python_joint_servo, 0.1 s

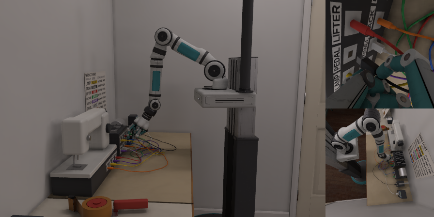R joints 14 50 126 -22 -30 -128, 549 -71 104, 54 6 -84, -62 70 -36, 23, tips 0 25 113, 8 -4 131, -16 -19 80, -6 7 130, -27 -9 146. Torso joints 814. Base. Camera 384 1657 561, -1 -99 -15, -100 1 0
arm.servo_j([0.243, 0.880, 2.198, -0.390, -0.520, -2.234])
arm.gripper.move(0.023)
arm.move_thumb(0.000, 0.025, 0.113)
arm.move_index(0.008, -0.004, 0.131)
arm.move_middle(-0.016, -0.019, 0.080)
arm.move_ring(-0.006, 0.007, 0.130)
arm.move_little(-0.027, -0.009, 0.146)
torso.move(0.814)
base.move(0.000, 0.000, 0.000)

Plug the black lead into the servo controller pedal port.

arm.servo_j([0.248, 0.895, 2.191, -0.403, -0.561, -2.224])
arm.gripper.move(0.008)
arm.move_thumb(0.000, 0.028, 0.107)
arm.move_index(0.002, 0.001, 0.125)
arm.move_middle(-0.013, -0.018, 0.092)
arm.move_ring(-0.001, 0.002, 0.124)
